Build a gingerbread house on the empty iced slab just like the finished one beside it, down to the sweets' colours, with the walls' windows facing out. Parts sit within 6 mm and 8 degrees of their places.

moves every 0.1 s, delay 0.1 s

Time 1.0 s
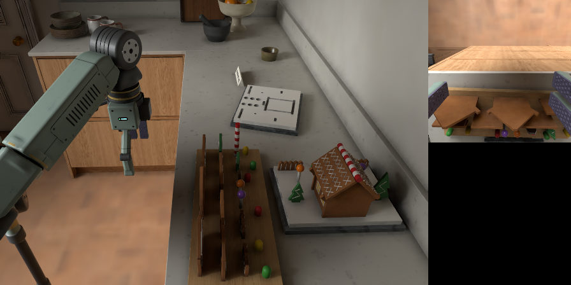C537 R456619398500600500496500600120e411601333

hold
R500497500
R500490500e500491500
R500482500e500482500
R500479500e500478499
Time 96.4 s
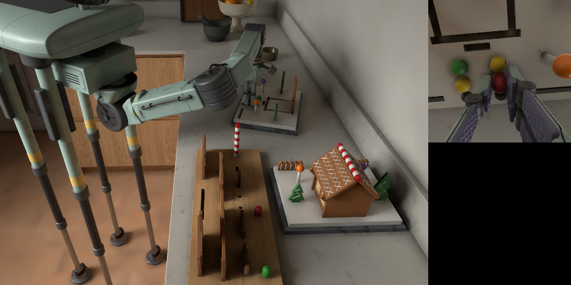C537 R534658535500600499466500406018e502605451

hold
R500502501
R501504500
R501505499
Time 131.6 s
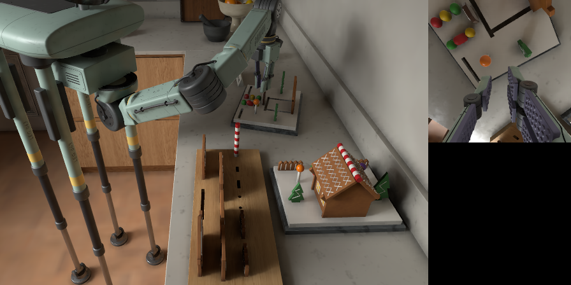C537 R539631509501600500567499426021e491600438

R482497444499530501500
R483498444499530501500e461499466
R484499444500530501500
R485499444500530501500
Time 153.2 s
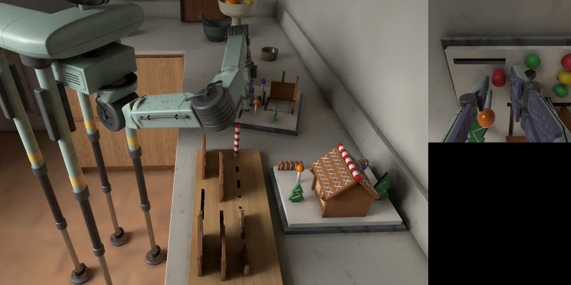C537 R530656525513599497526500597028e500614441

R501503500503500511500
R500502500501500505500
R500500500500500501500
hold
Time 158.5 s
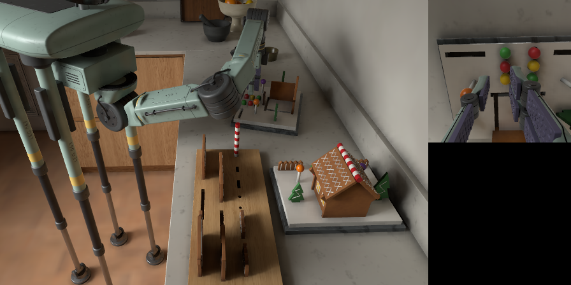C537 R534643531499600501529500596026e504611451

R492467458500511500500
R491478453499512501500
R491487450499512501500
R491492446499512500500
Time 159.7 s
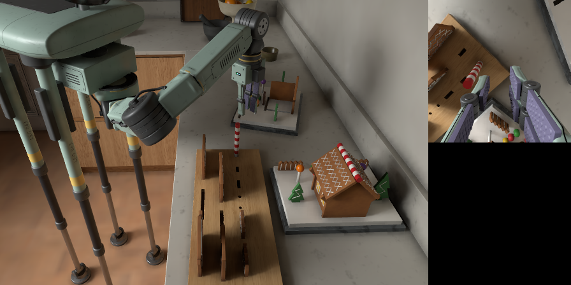C537 R523630468500600501571500570026e464603411

R491501444499512500500
R491502444500511500500e463501488
R490501444500512500500e460494492
R488500445499512500500e464496494
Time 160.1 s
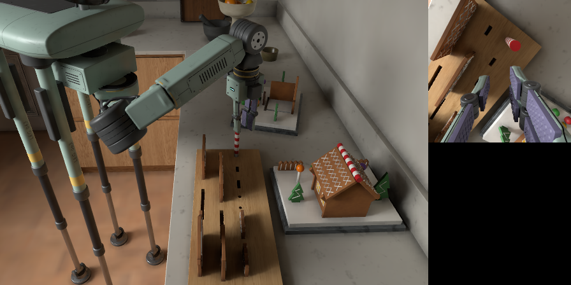C537 R519630444500600501582499557026e448604404

R489501447499511500500e473503494
R490502446499512500500
R490501446499512500500
R490501446499512500500e482502498
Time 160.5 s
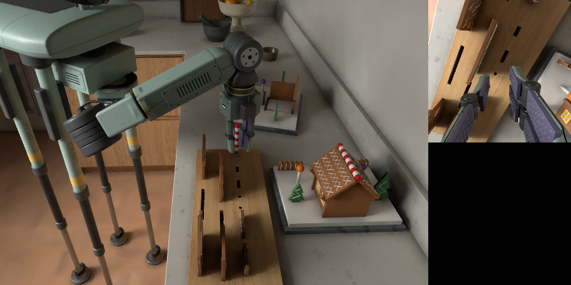C537 R515630421500600501591499542026e435605402

R491502447499511500500e481491503
R491502447499511500500e484489504
R490502445499512500500
R491504445499512500500
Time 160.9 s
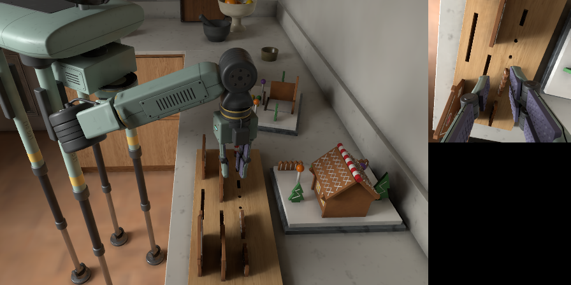C537 R511631399500600501597500526026e428603402

R491506444499512500500
R490508446499512500500
R491512451499511500500
R493517457499509500500
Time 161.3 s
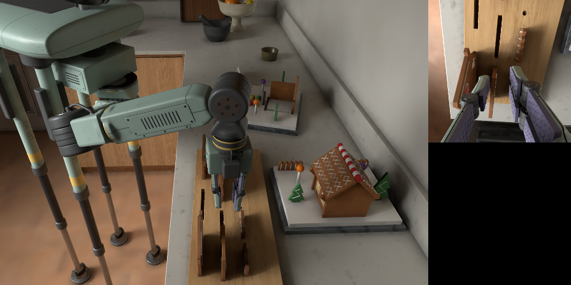C537 R507634376500600501600500509026e427605401

R497520472499506500500
R499519486499503500500
R500512496
hold
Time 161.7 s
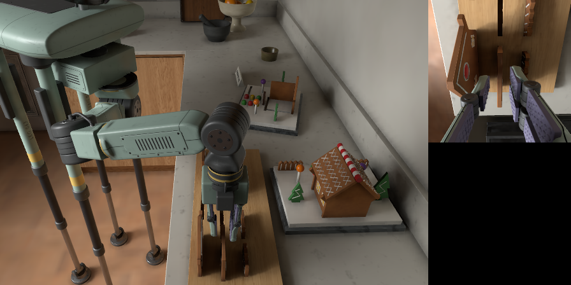C537 R505641365500600501600500501026e427609399

R501500501
hold
hold
hold
R500511500500501500495
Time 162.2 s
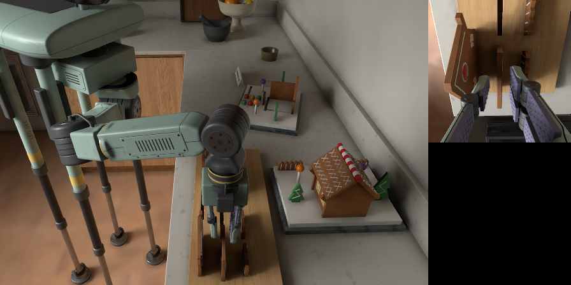C537 R506642365500600500600500501026e427610399

R501521500
R500523500
R499518500500500499505
R499512500
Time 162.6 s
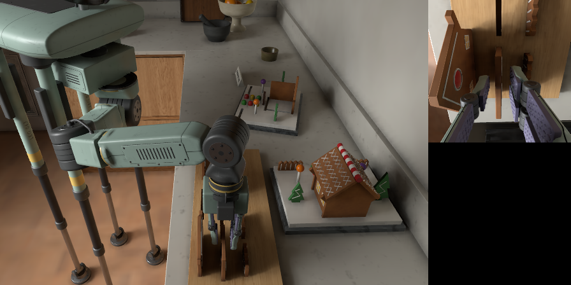C537 R506648365500600500600500500026e426613398

R500507500
R500503500
hold
hold
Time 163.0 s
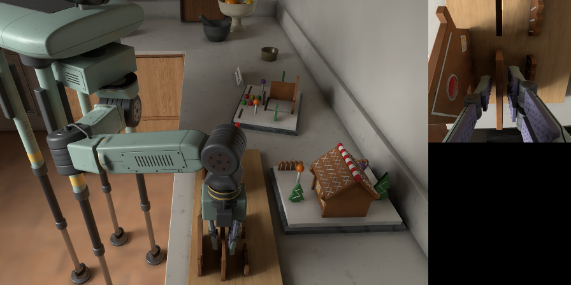C537 R506652365501600500600499500021e424615397

hold
hold
hold
R500500500500500500487
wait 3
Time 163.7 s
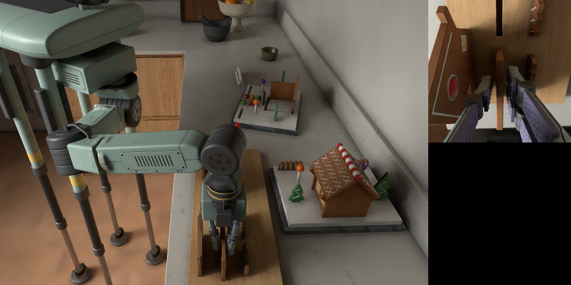C537 R505652365501600500600499500015e424615397

hold
hold
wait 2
R500489500
R501476502500501500500
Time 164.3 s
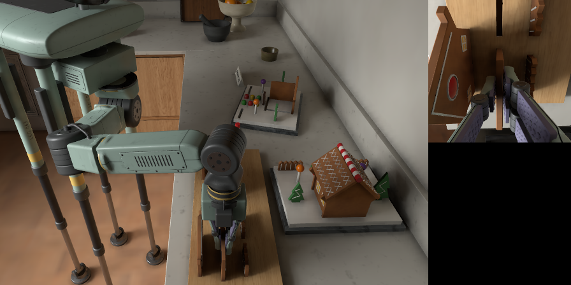C537 R505652365501600500600499500008e424615397

R504467513500504500500
R508466527500508501500
R512473539500513501500
R516480547500515500500
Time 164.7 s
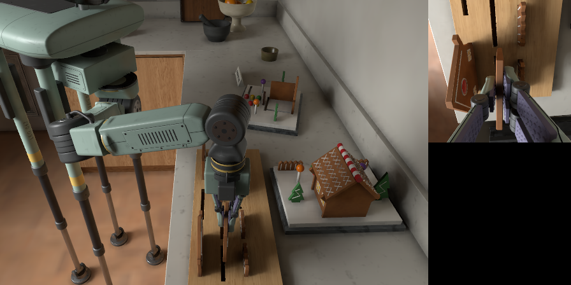C537 R508639373500600500600500492008e426608400

R516486551500516500500
R516489552500517500500
R515491551501517500500
R516492552501517500500
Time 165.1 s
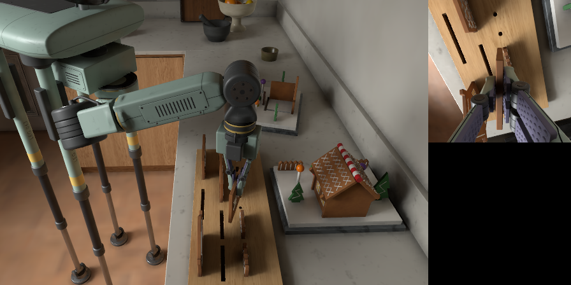C537 R514633394500600499595500469008e428602402

R516492553501516500500e511482510
R516493553501516500500e516489507
R517493553501516500500e521495505
R519493552501517500500e525496506
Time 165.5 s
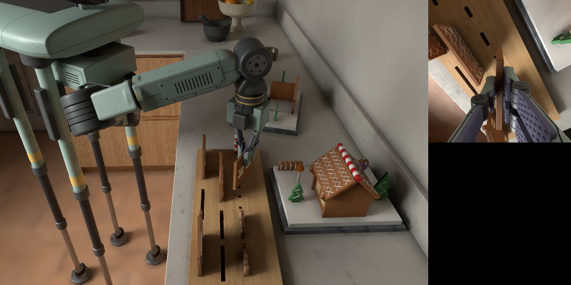C537 R520630416500600500585500447008e434596406

R518493551500517499500e527498506
R515494552500516499500e527498507
R515494552501516500500e531501508
R516493551501516500500e532496512
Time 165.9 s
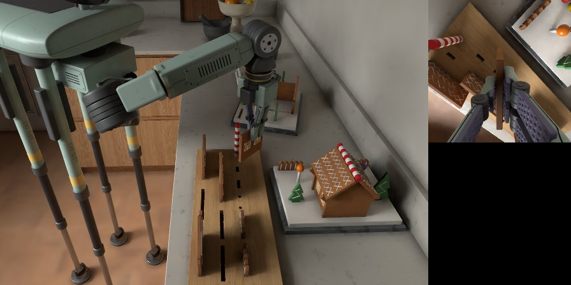C537 R527627438500600499570499429008e445594409

R517493551501516500500e534496515
R516493552500516500500e534495517
R517493553500517500500e538499519
R517493553500517500500e538498522
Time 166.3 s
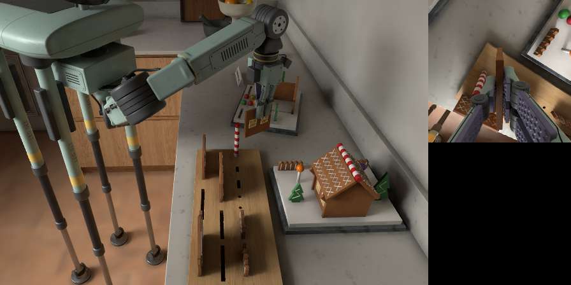C537 R534624460500600499551500414008e459593415

R517494551501516500500e537501524
R517493551501516499500e536500527
R518493551500516499500e534497531
R519493552500517499500e536500535
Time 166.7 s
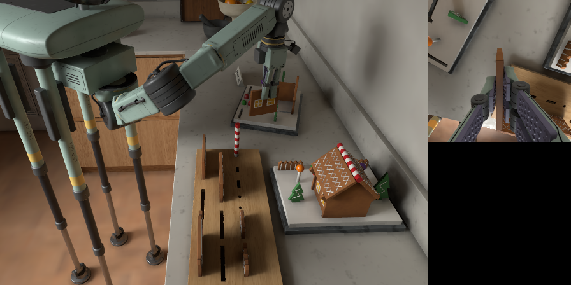C537 R541621482500600500530500404008e475593426

R518496552500517500500e533500537
R518501551501516500500
R519505550500516499500
R520511550500516499500e526506538
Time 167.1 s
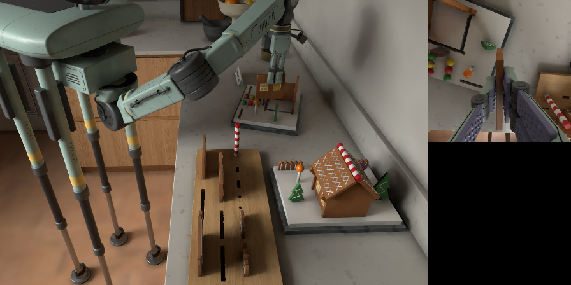C537 R548620504499600500506500400008e488592441

R520521544500516499500e528517532
R521532538501516499500
R518540526501514499500
R514542514500511499500
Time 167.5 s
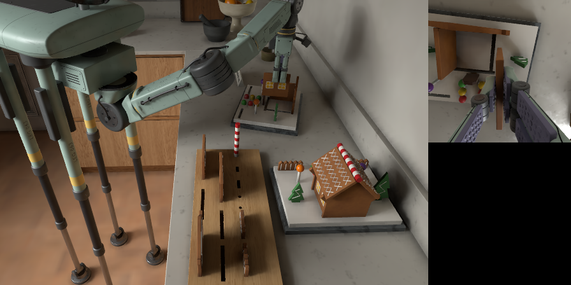C537 R556630521499600500483500401008e499596456

R510535504500506499500
R507525500
R503513499501501500500
hold
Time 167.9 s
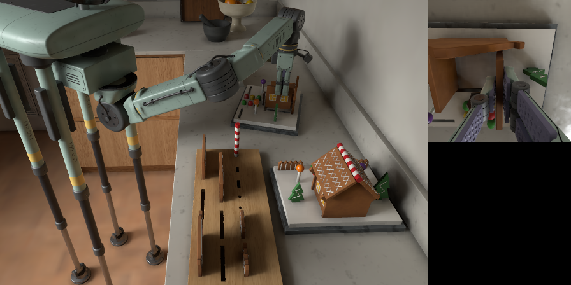C537 R560644524500600500475500403008e503602457

hold
hold
R501500500
R502501499
R503502498
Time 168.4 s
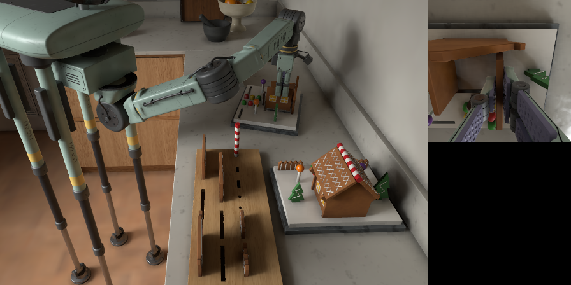C537 R560644524500600500475500403008e503603457

R504503497499499499500
R502503498
R500503499500500500500
hold
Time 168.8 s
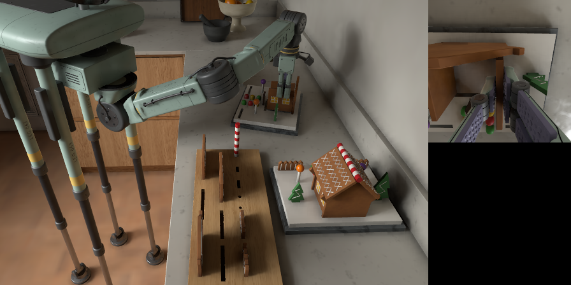C537 R562645523501600499476500403008e503603457

R500503500
R500503501
R500504500
R499504500
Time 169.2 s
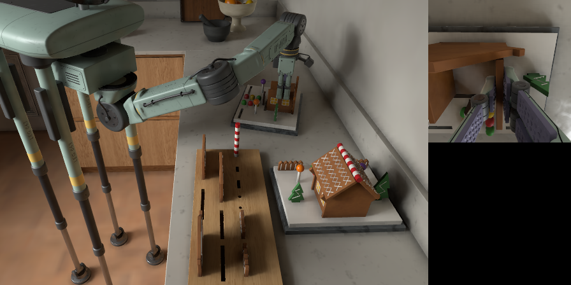C537 R561646523500600500475500403008e503604456

R499504500
R499504500
R500503500
R500502500
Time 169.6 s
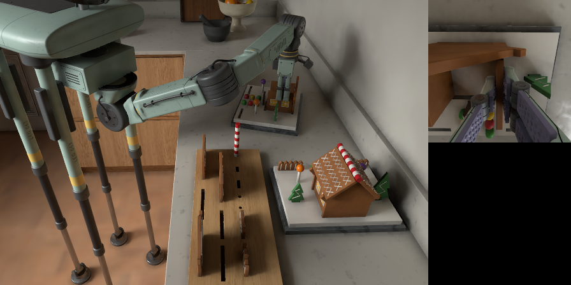C537 R561648523500600500475500403008e503604456

hold
hold
R500500500500500500513
hold
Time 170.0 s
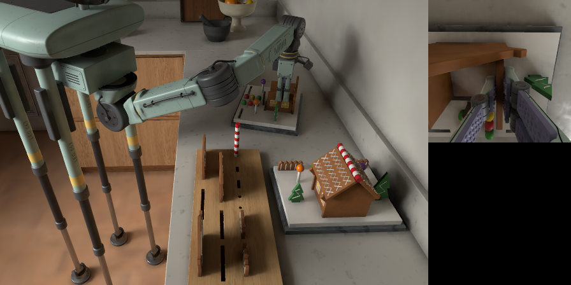C537 R561648523500600500475500403008e503604455

hold
hold
hold
hold
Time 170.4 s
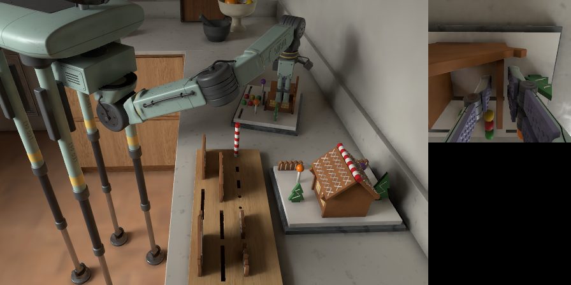C537 R561648523500600500475500403021e503604455

hold
hold
hold
R500488500
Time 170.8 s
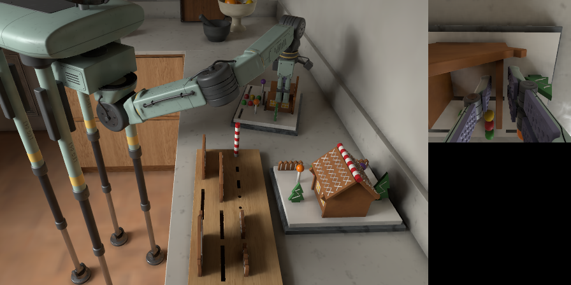C537 R561648523500600500475500403021e503604455

R500476498
R495467488500503500500
R490467475500506500500
R485473462500509500500
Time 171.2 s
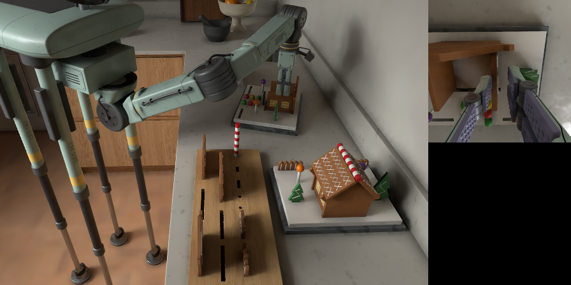C537 R560638520500600500472500404021e501601456

R480481453500511500500
R478490450500512500500
R476493448500513500500
R476495448500512501500
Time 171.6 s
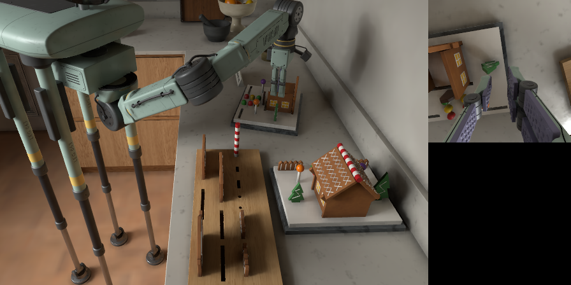C537 R552631500501600500458501409021e491595441

R476496447500512501500e466500463
R477498448500512501500e467502466
R478499448500513501500e466503469
R478498447500513501500
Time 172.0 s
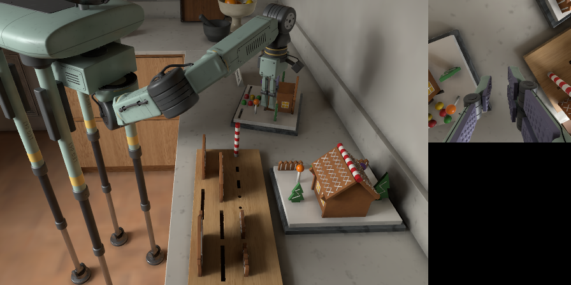C537 R542630478501600500442501418021e477595425

R478498447500512501500
R477499446499512501500
R477500448499512501500
R476499448500513501500
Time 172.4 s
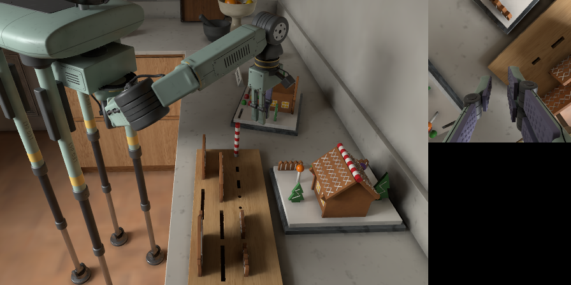C537 R533629456501600500429500430021e461596414

R475498448500512500500
R476498449500512500500
R477498448500512501500
R477497448500512501500e471506491
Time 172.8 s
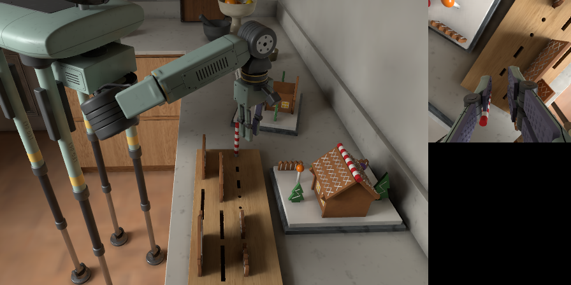C537 R523628434501600500417501444021e444598407

R478497450499512500500e473506493
R477497448499513500500
R477497448499513501500
R478497447500512501500
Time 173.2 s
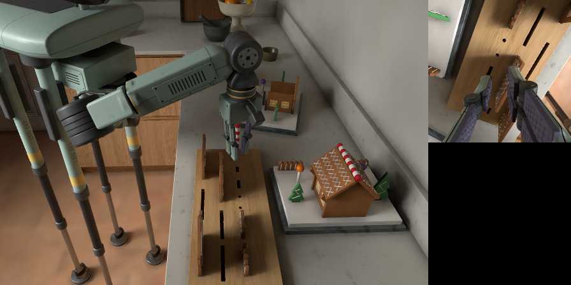C537 R514627412501600500408501460021e432600403

R479497449500512500500
R478497449499512500500
R477498449499512500500
R478500449499512500500
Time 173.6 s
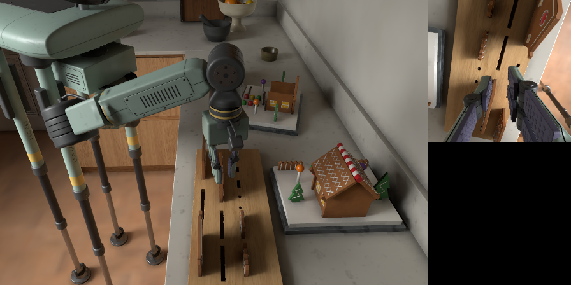C537 R505626390500600500403501477021e424601403

R479503449499512500500
R479504450499511501500
R480504454500510501500
R487506467499508500500
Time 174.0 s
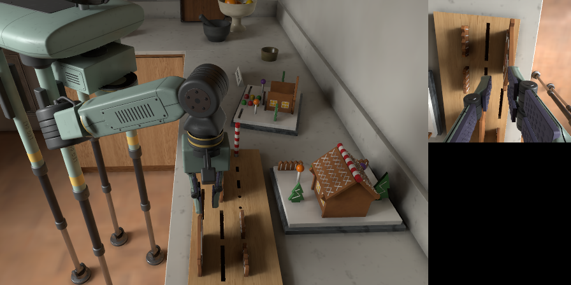C537 R496627369500600501400500493021e420602402

R493509480499505500500
R497507491
hold
hold
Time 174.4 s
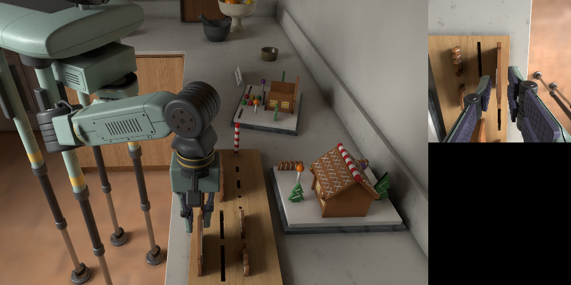C537 R493629361500600501400500499021e420604402

hold
R501515502
R501530504
R500533503
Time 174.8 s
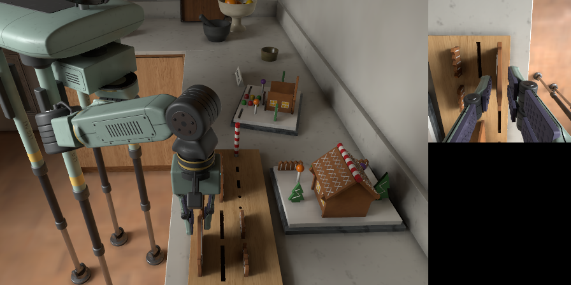C537 R493633362500600500400500499021e419604401

R500526501e492516495
R500517501
R500511500
R500505500
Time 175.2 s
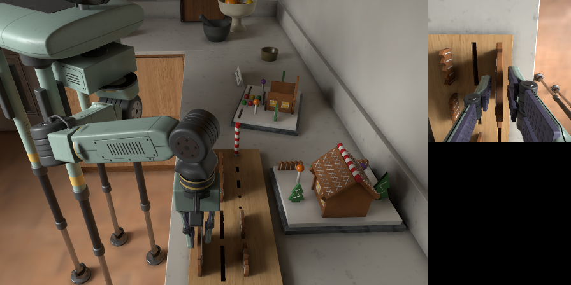C537 R493643363500600500400500499021e416611399

hold
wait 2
R500500500500500500486
hold
hold
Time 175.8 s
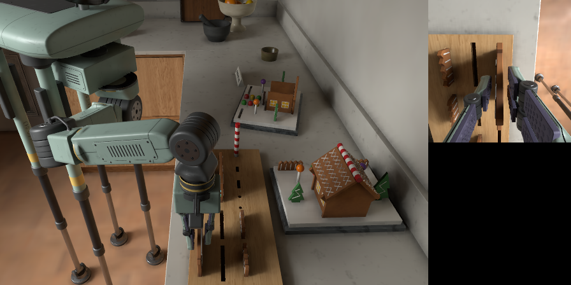C537 R493644363500600500400500499021e415611399

hold
hold
hold
R500493500
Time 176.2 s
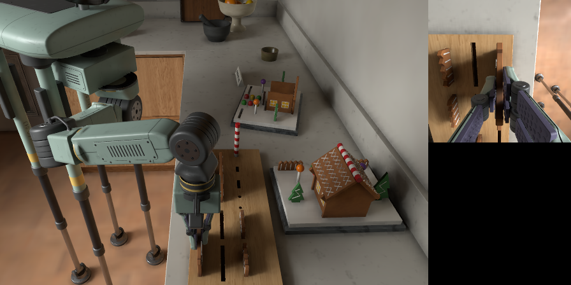C537 R493644363500600500400500499008e415611399

R501482500
R502468503500498500500
R503457510500495500500
R505455521500489500500
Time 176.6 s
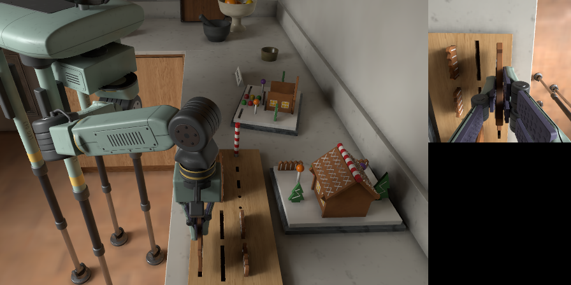C537 R494635363500600500400500497008e417608400

R508457532499483500500
R512465541500478500500
R514474546500477500500e505484508
R515481551500476500500e504485508
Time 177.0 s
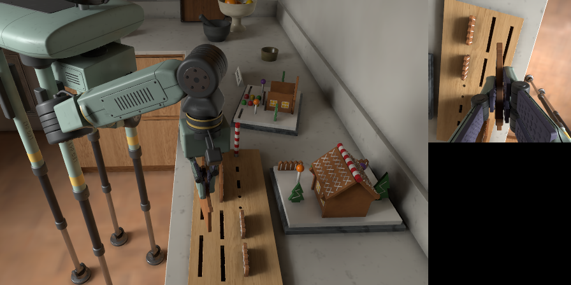C537 R497618378500600500404500472008e421599404

R515486553500477500500e505488506
R516489554501477500500e509492504
R517492554501477500500
R517494554501477499500
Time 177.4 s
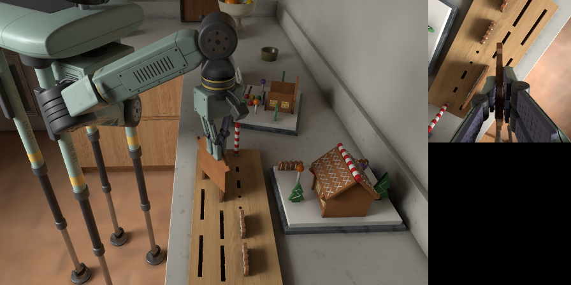C537 R503613400501600499419500442008e423594406

R517493554501477499500
R516494553501477499500
R516495554501476499500
R516496554501477499500
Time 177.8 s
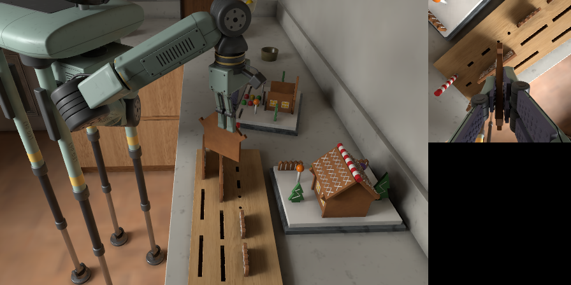C537 R510610422502600500443501418008e430592408

R516495553501477499500
R516494553501477499500
R516494554501477498500
R515495554501477498500
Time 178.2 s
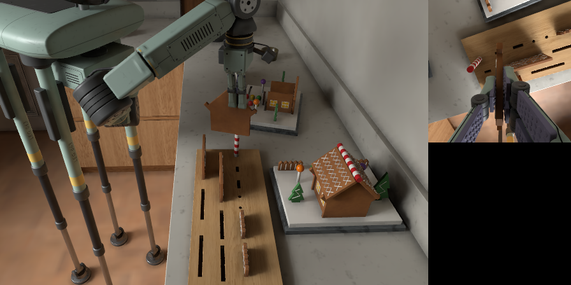C537 R517608445503600501473502404008e441590410

R515495552501477499500
R515494554501477499500
R516494555501477498500
R515495554502477498500
